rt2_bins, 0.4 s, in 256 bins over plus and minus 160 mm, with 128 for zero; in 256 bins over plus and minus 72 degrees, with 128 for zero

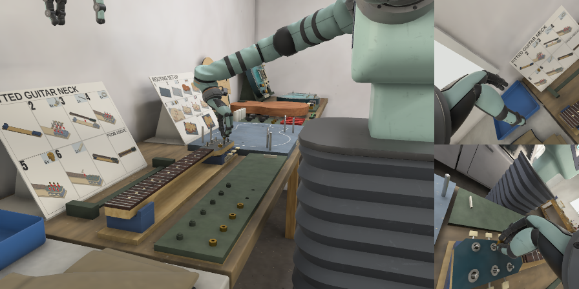R 441 -325 82, 0 0 -100, -78 62 0, 5, tips 14 30 104, 20 48 105, 6 48 105. L 501 254 389, 0 0 -100, -100 0 0, 70, tips 12 2 105, 18 -80 105, 3 -81 105. Base. Camera 77 774 329, 32 -92 -24, -94 -33 0

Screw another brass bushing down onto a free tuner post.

0 128 129 124 128 128 128 255 127 128 128 128 128 128 128 128 128 128 128 128 128 128 128 34 128 128 128 128 128 128 128 128 128 128 128 128
